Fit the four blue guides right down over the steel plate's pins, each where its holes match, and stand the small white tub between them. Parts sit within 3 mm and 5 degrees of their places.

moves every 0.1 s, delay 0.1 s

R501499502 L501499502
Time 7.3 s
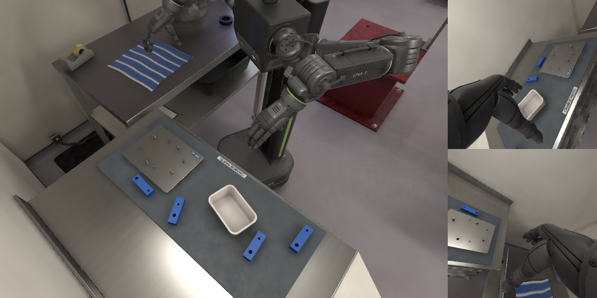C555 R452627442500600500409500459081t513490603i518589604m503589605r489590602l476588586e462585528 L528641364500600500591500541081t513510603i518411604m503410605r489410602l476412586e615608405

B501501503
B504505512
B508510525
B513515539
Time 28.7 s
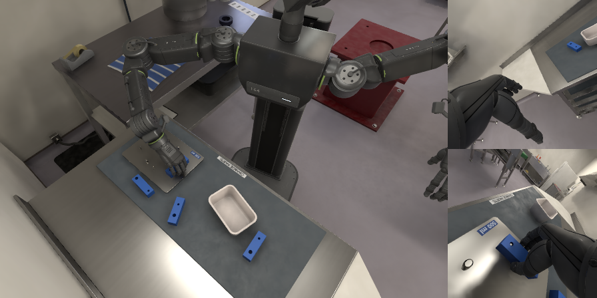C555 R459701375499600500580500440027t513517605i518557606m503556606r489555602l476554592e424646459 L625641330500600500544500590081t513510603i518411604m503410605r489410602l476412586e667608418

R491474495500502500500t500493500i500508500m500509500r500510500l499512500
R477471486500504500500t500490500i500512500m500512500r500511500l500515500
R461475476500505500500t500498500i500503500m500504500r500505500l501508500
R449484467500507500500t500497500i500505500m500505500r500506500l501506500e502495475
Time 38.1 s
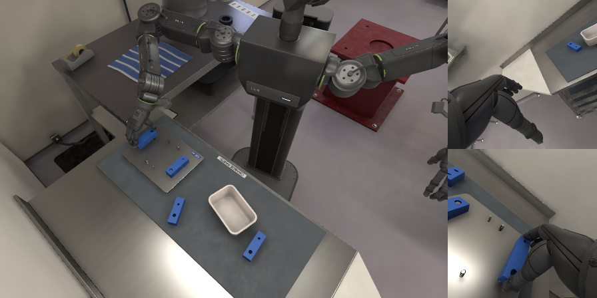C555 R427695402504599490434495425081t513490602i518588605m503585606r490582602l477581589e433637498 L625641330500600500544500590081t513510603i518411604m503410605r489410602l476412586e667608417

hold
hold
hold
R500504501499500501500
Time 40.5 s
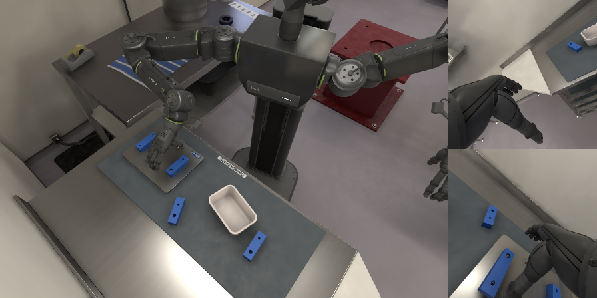C555 R459687369503600492436496423081t512480598i518599598m503600599r490600596l477596579e425638449 L625641330500600500544500590081t513510603i518411604m503410605r489410602l476412586e667608418

R561497443e536455408
R560497444501498500500e548451415
R559498445501499501500e559450423
R560498445502498501500e569452430
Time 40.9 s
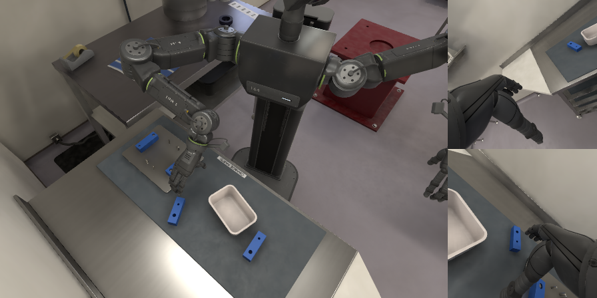C555 R477686351502600495437497422081t512480598i518599598m503600599r490600596l477596579e434626425 L625641330500600500544500590081t513510603i518411604m503410605r489410602l476412586e667608418

R561499445l500501499e575464438
R561499444501498500500e573484446
R561499444501498500500e569504453
R561498443e566520458
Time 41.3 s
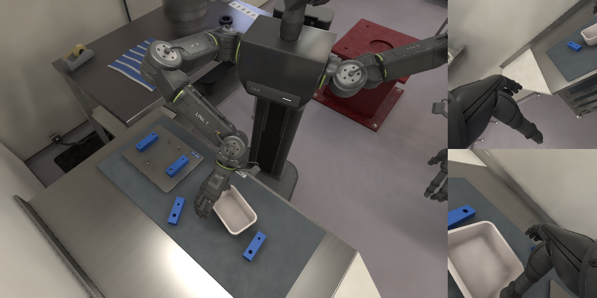C555 R497686332500600498438498421081t512480598i518599598m503600599r490600596l477596579e457613403 L625641330500600500544500590081t513510603i518411604m503410605r489410602l476412586e667608418

R561499444501498500500e563538463
R556506449e559552469
R547516458501499499500e554559477
R531525472500499499500e540552486
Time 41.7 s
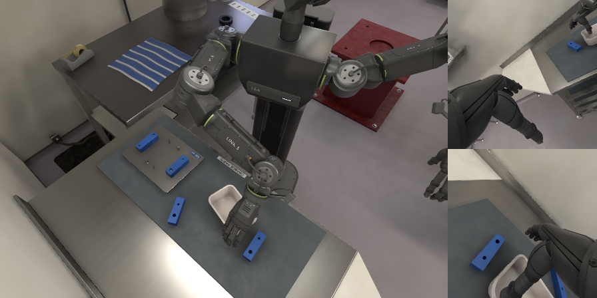C555 R518687311500600500440500420081t512480598i518599598m503600599r490600596l477596579e484628387 L625641330500600500544500590081t513510603i518411604m503410605r489410602l476412586e667608418

R516528486e523542494
R505521496
R499512500
hold
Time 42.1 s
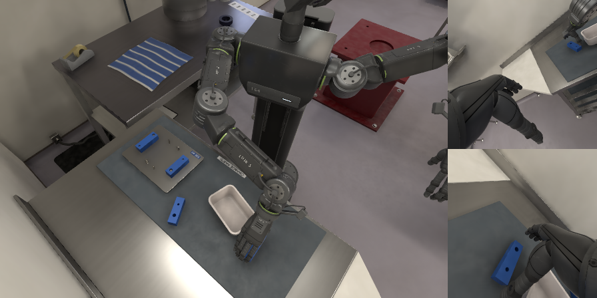C555 R523695307500600500440500420081t512480598i518599598m503600599r490600596l477596579e489639385 L625641330500600500544500590081t513510603i518411604m503410605r489410602l476412586e667608418

R499501501500500500500
hold
hold
hold
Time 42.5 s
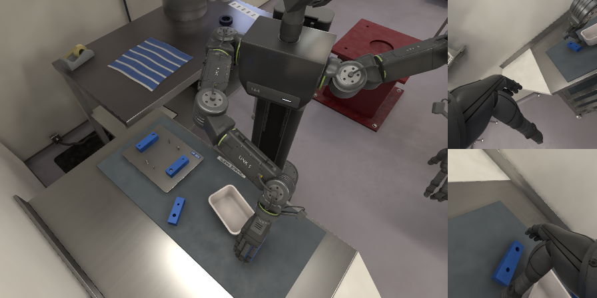C555 R523695307500600500440500420081t512480598i518599598m503600599r490600596l477596579e490639385 L625641330500600500544500590081t513510603i518411604m503410605r489410602l476412586e667609418

R499505501
R499511501e503513500
R499519501e503520501
R499522501t500502502i500498502m500497502r500498502l499497502
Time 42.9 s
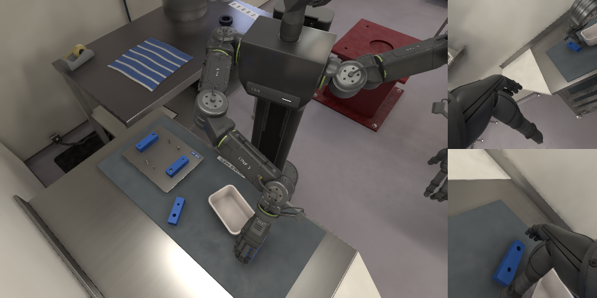C555 R522697307500600500440500420081t512480598i518599598m503600599r490600596l477596579e490640385 L625641330500600500544500590081t513510603i518411604m503410605r489410602l476412586e667608418

R499520502t500508505i500492505m500492505r500492505l499492506
R499514501t500511506i500488507m500488506r500488506l500490507
R500507502i500486505m500488504r500487504l500493505
R500504501t500504502i500488503m500488502r500488502l500496502
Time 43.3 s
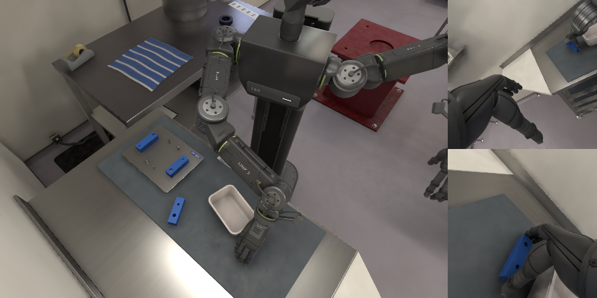C555 R522704306500600500440500420081t512486602i518591603m503589605r490589602l477586587e491646386 L625641330500600500544500590081t513510603i518411604m503410605r489410602l476412586e667608418

Rt501508502i500498500m500502499r500497500l500499500
Rt501518505i499498501m500502500
Rt501527505i499494502m500501500
R499501501i500490503m500496500l500501500
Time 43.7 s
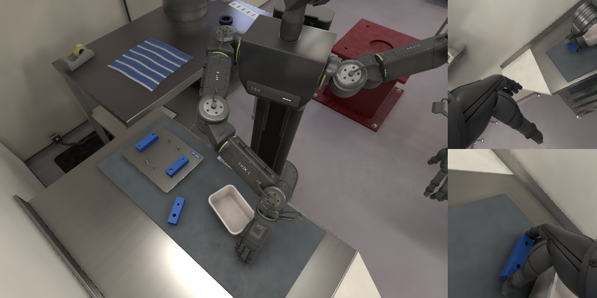C555 R523704307500600500440500420081t512489603i518591603m503590605r490585602l477585587e491646386 L625641330500600500544500590081t513510603i518411604m503410605r489410602l476412586e667608418

R499498501t501521503i500486504
R499494501t501518503i500485504m500493501
R499486501
R499479501
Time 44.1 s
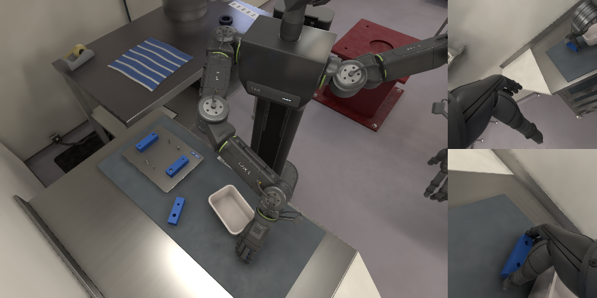C555 R523703306500600501440501420081t512492604i518591603m503590604r490586602l477585587e491646386 L625641330500600500544500590081t513510603i518411604m503410605r489410602l476412586e667608418

R500477501
R499480502
R499487501
hold
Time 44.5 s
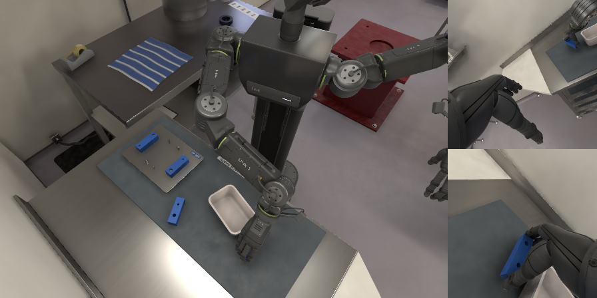C555 R523696306500600500440500420081t512491604i518591603m503590605r490586602l477585587e490642385 L625641330500600500544500590081t513510603i518411604m503410605r489410602l476412586e667608418

hold
hold
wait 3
R499499503
hold
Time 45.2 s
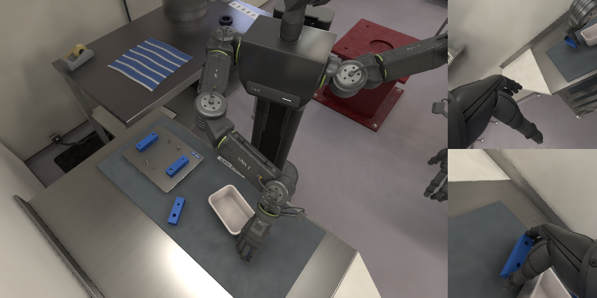C555 R522696306500600500440500420081t512491604i518591603m503590605r490586602l477585587e490642385 L625641330500600500544500590081t513510603i518411604m503410605r489410602l476412586e667608418

hold
hold
hold
R499487502
R497475504500499500500
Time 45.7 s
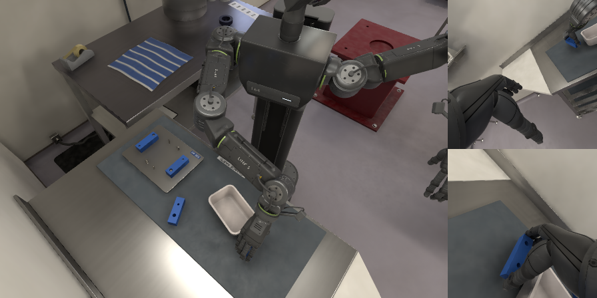C555 R522696307500600500440500420081t512491604i518591603m503590605r490586602l477585587e489642386 L625641330500600500544500590081t513510603i518411604m503410605r489410602l476412586e667608418

R487467516500492500500e468479506 Le500500498
R476467532499484499500e441471515
R463475549499477499500t501517503i499486504e421460528
R455485562500473499500e414466540
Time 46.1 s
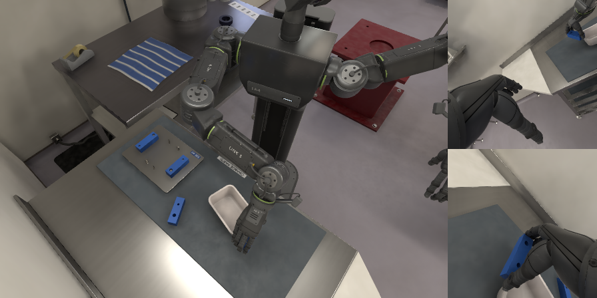C555 R516685314500600499453499412081t512491604i518591603m503590605r490586602l477585587e473633390 L625641330500600500544500590081t513510603i518411604m503410605r489410602l476412586e667607418

R449494568501472499500
R448497569502471499500
R448498568502471498500
R448498568502471499500e434501576
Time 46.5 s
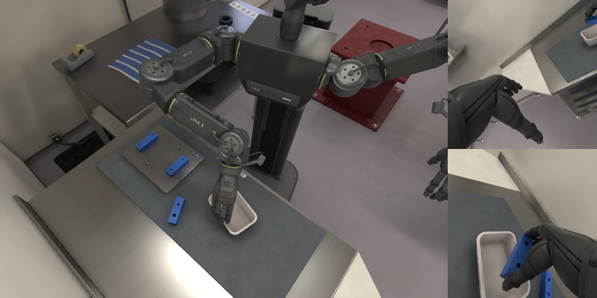C555 R500683337501600499484499401081t512491604i518591603m503589605r490586602l477585587e445628409 L625641330500600500544500590081t513510603i518411604m503410605r489410602l476412586e667608418

R448500568502471499500e443502582
R447501568501471499500e453503588
R448501567501471498500
R448501567501471498500
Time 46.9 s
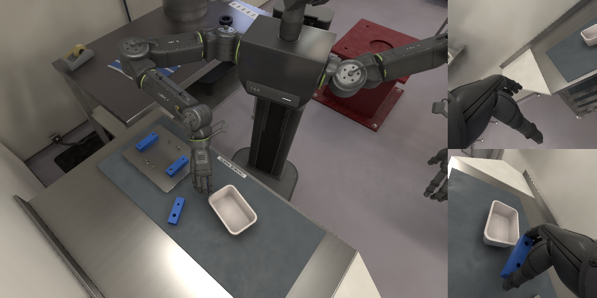C555 R485683356502600500513500401081t512491604i518591603m503589605r490586602l477585587e431628430 L625641330500600500544500590081t513510603i518411604m503410605r489410602l476412586e667608418

R449500565502471499500
R449500564502471499500
R450501564502471499500
R451505565501471499500
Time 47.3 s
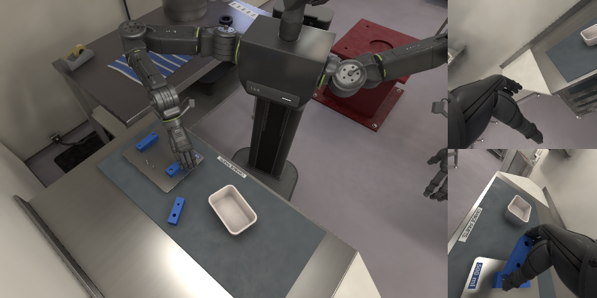C555 R466683381502600502549501413081t512491604i518591603m503589605r490586602l477585587e424634468 L625641330500600500544500590081t513510603i518411604m503410605r489410602l476412586e667608418

R457512559501473499500
R465520550501477499500
R476524534501482499500
R485524520502487499500
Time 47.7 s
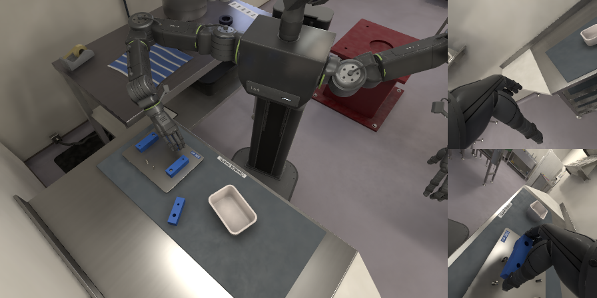C555 R455688397503600503569500428081t512491604i518591603m503589605r490586602l477585587e427637483 L625641330500600500544500590081t513510603i518411604m503410605r489410602l476412586e667608417

R492517509t500516503i499486504m501494501
R497509503501497500500
hold
hold
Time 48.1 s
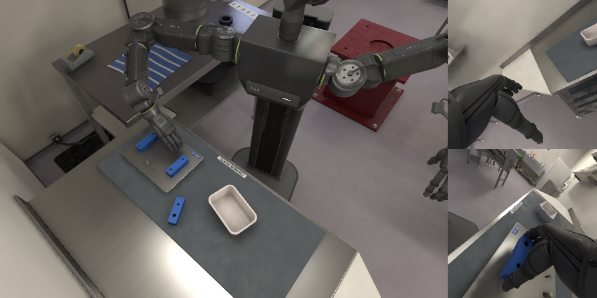C555 R452693401503600504575500434081t512490603i518591604m503589605r490586602l477585587e428638485 L625641330500600500544500590081t513510603i518411604m503410605r489410602l476412586e667608417

hold
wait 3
R501500500
hold
hold
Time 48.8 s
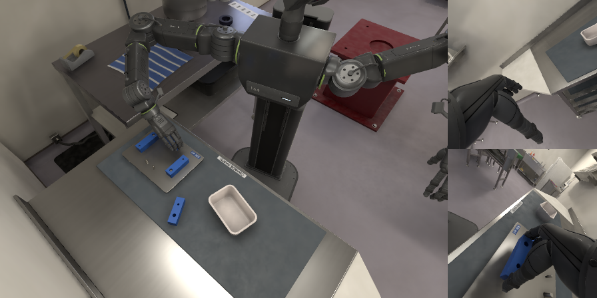C555 R452693400503600504575500434081t512490603i518590604m503589605r490586602l477585587e428638485 L625641330500600500544500590081t513510603i518411604m503410605r489410602l476412586e667608417

hold
R501500501500500499500
R502500500500500498500
R502501500
R501502500
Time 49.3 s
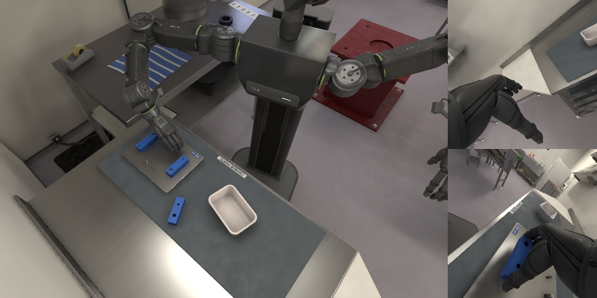C555 R453694400505600504575499434081t512490603i518590604m503589605r490586602l477585587e428638484 L625641330500600500544500590081t513510603i518411604m503410605r489410602l476412586e667608417

R501504501
R500505501
R500506501
R500506501
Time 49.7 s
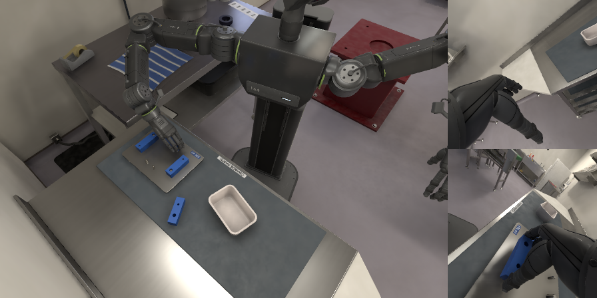C555 R453695400505600504575499434081t512490603i518590604m503589605r490586602l477585587e427639484 L625641330500600500544500590081t513510603i518411604m503410605r489410602l476412586e667608417

hold
R500502501
hold
R500500501
hold
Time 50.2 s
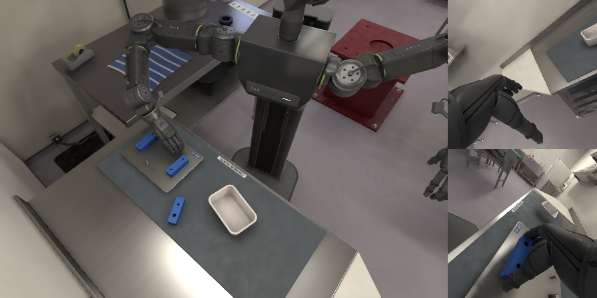C555 R453697400505600504575499434081t512490603i518590604m503589605r490586602l477585587e427639484 L625641330500600500544500590081t513510603i518411604m503410605r489410602l476412586e667608417

hold
R501504501501500500500
R501508501
R501511500501500499500
R500511500t500512503i499489503m500496501
Rt500504501i500496501m500499500
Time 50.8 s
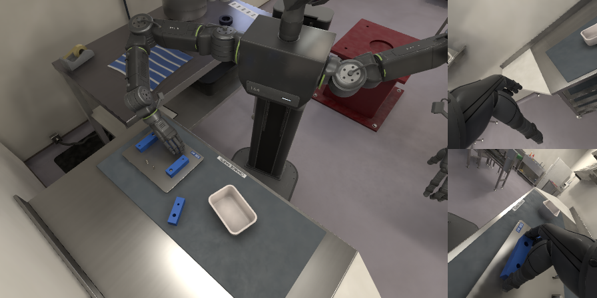C555 R453699400506600506575499434081t512490603i518590604m503589605r490586602l477585587e427639483 L625641330500600500544500590081t513510603i518411604m503410605r489410602l476412586e667608417

Rt501500500i500501500m500501500
R501499501t501500500i500502499m500502500r500502500l500501499
Rt500499500i500502499m500502499r500503500l500502499
R501498501t500499500i500502499m500503499r500503500l500503498
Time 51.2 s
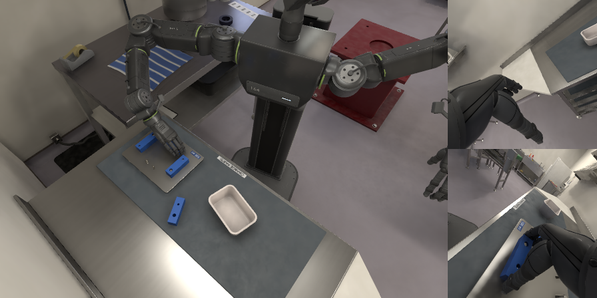C555 R453701400506600505575499434081t513488603i518592603m503590605r490587602l477585587e427639483 L625641330500600500544500590081t513510603i518411604m503410605r489410602l476412586e667608417

R500496501t500496498i500505496m500505497r500507498l500505497
R500486500500499501500t500491495i500506496m500506497r500509496l500508495
R500475495500498501500t500494496i500504497l499507495
R502468479499494501500t500498498i499500500
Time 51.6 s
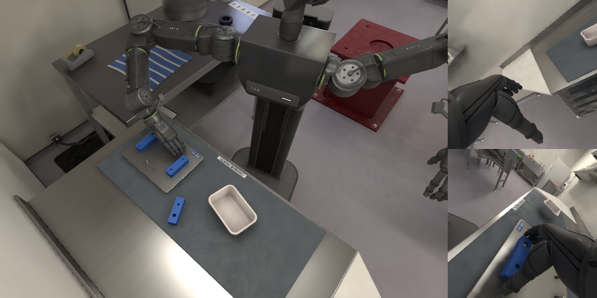C555 R453699400506600506575499434081t513484601i518596600m503595603r490594600l477589585e427639483 L625641330500600500544500590081t513510603i518411604m503410605r489410602l476412586e667608417

R505470461499490501500i500498502m500496502r500497502l499495504e492488456 Le500500500
R509479441498487501500t500507504i500492505m500490504r500490504l500491506e491486433
R512489429498486501500t500510505i500488506m500487503r500488504l500489506e496487419
R513496422498485501500t500510505i500485505m500488502r500489502l500492504e504492411
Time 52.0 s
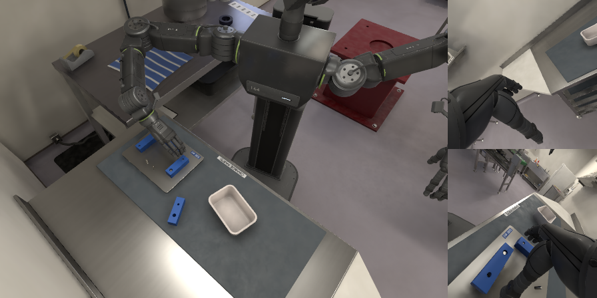C555 R454689386504600505583500444081t513484601i518594602m503590604r490591601l477585587e424635464 L625641330500600500544500590081t513510603i518411604m503410605r489410602l476412586e667608418

R513500420497485502500t500512503i500488502m500489500r500490500l500491503e512497410 Le500501500
R513501419497485502500t500510501i500490500m500488500r500488500e522502409
R514502420496485502500t500508500i500491499m500490500r500489500l500496501e531505412 Le500497500
R514505425496486501500t500510500i500496500m500495500r500495500e537510418
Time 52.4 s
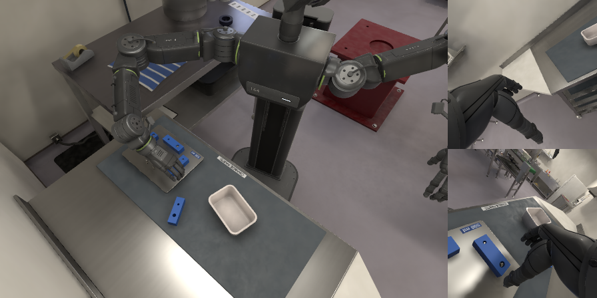C555 R458689359502600504591500459065t513498605i518577605m503575605r490576602l478572593e429635433 L625641330500600500544500590081t513510603i518411604m503410605r489410602l476412586e667609418

R512508435497487501500t500505500i500495500m500497500r500497500
R510514453497490501500t500505500
R507517470498493501500t500502500i500499500m500499500
R503514485498496501500t500509500i500496500m500497500
